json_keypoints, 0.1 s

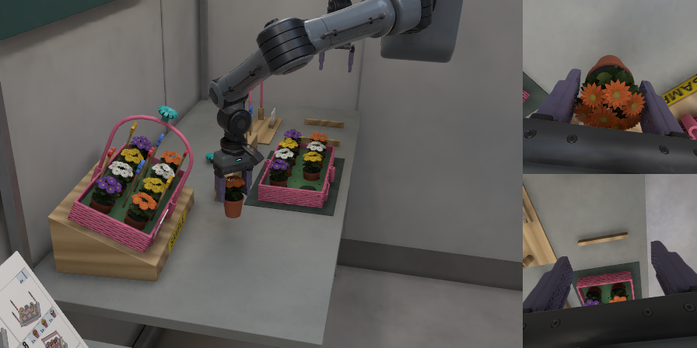R 240 -460 281, 0 0 -100, -100 -1 0, 93. L 426 304 124, 0 0 -100, 71 71 0, 68. Base. Camera 92 1612 834, 18 -88 -43, -98 -21 3
{"right": {"points": [240.0, -459.7, 401.3, 296.7, -459.4, 281.3, 183.3, -460.1, 281.3]}, "left": {"points": [425.3, 304.0, 244.4, 456.6, 335.1, 124.5, 394.6, 273.2, 124.2]}, "base": [0.0, 0.0, 0.000]}

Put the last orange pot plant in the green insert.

{"right": {"points": [240.1, -460.0, 401.6, 296.8, -459.9, 281.6, 183.4, -460.5, 281.6]}, "left": {"points": [426.1, 303.8, 246.2, 454.6, 333.1, 126.2, 396.8, 275.2, 126.2]}, "base": [0.0, -0.1, 0.000]}
